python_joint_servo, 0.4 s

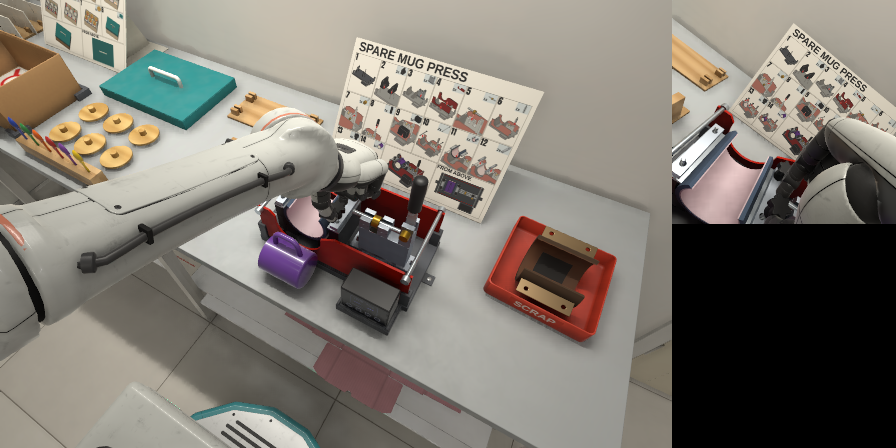R joints 4 -3 116 -4 35 -16, 605 -3 168, 0 0 -100, 100 1 0, 10, tips 21 44 176, 22 88 178, 10 64 89, -14 60 80, -31 59 72. Torso joints 408. Base. Camera 223 -234 730, 50 31 -81, 51 -86 -2
arm.servo_j([0.062, -0.058, 2.032, -0.070, 0.607, -0.287])
arm.gripper.move(0.010)
arm.move_thumb(0.021, 0.044, 0.176)
arm.move_index(0.022, 0.088, 0.178)
arm.move_middle(0.010, 0.064, 0.089)
arm.move_ring(-0.014, 0.060, 0.080)
arm.move_little(-0.031, 0.059, 0.072)
torso.move(0.408)
base.move(0.000, 0.000, 0.000)

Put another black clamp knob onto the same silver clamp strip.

arm.servo_j([0.067, -0.047, 2.043, -0.046, 0.589, -0.300])
arm.gripper.move(0.000)
arm.move_thumb(0.023, 0.061, 0.171)
arm.move_index(0.024, 0.072, 0.173)
arm.move_little(-0.030, 0.059, 0.072)
